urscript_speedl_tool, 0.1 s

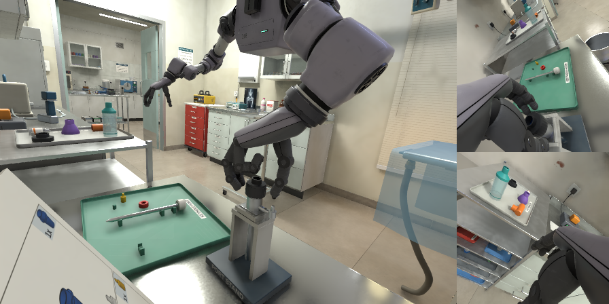R -346 87 1181, 0 100 0, -82 0 -57, 96, tips 15 -12 123, 26 105 124, 5 106 125, -16 106 122, -40 102 103. L 58 149 360, 0 100 0, 90 0 -44, 48, tips 15 -15 124, 23 -78 125, 5 -78 125, -11 -40 65, -27 -37 59. Base. Camera 327, 2 26 97, 100 -7 0

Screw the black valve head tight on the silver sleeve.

speedl(in_tool([0.000, 0.000, 0.000, 0.00, 0.00, 0.00]), a=5) # right
rq_move(0) # right
set_thumb([0.000, 0.000, 0.000]) # right
set_index([0.000, 0.000, 0.000]) # right
set_middle([0.000, 0.000, 0.000]) # right
set_ring([0.000, 0.000, 0.000]) # right
set_little([0.000, 0.000, 0.000]) # right
speedl(in_tool([0.000, 0.000, 0.000, -0.05, 0.00, -1.47]), a=5) # left
rq_move(128) # left
set_thumb([0.000, 0.000, 0.000]) # left
set_index([0.000, 0.000, 0.000]) # left
set_middle([0.000, 0.000, 0.000]) # left
set_ring([0.000, 0.000, 0.000]) # left
set_little([0.000, 0.000, 0.000]) # left
set_base([0.000, 0.000, 0.00])
